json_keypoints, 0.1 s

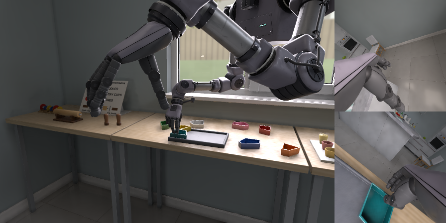R 321 -264 62, -4 -5 -100, 53 84 -6, 18, tips 15 30 124, 22 64 125, 5 64 125, -11 40 66, -27 37 60. L 593 425 353, 0 0 -100, -100 0 0, 96, tips 15 12 123, 26 -105 124, 5 -106 125, -16 -106 122, -40 -102 103. Base. Camera 614 804 429, -21 -95 -23, -98 22 -1
{"right": {"points": [325.9, -258.6, 182.3, 311.2, -280.4, 63.6, 331.6, -248.3, 61.3], "thumb": [15.0, 30.4, 123.9], "index": [21.9, 63.6, 125.3], "middle": [5.0, 63.5, 125.0], "ring": [-11.3, 40.1, 66.1], "little": [-27.0, 37.3, 59.7]}, "left": {"points": [592.8, 425.0, 472.6, 534.8, 425.0, 352.6, 650.8, 425.0, 352.6], "thumb": [15.0, 12.0, 123.1], "index": [25.9, -105.4, 124.4], "middle": [5.0, -106.2, 125.3], "ring": [-16.1, -106.3, 121.7], "little": [-39.7, -102.0, 103.2]}, "base": [0.0, 0.0, 0.000]}

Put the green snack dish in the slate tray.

{"right": {"points": [326.4, -276.1, 199.3, 309.4, -296.2, 80.6, 333.3, -266.5, 78.3], "thumb": [15.1, 30.4, 123.9], "index": [21.8, 63.7, 125.2], "middle": [5.0, 63.6, 124.9], "ring": [-11.4, 40.2, 65.6], "little": [-27.2, 37.2, 59.8]}, "left": {"points": [592.9, 424.7, 472.4, 534.9, 424.8, 352.4, 650.9, 424.7, 352.3]}, "base": [-0.1, 0.1, 0.000]}
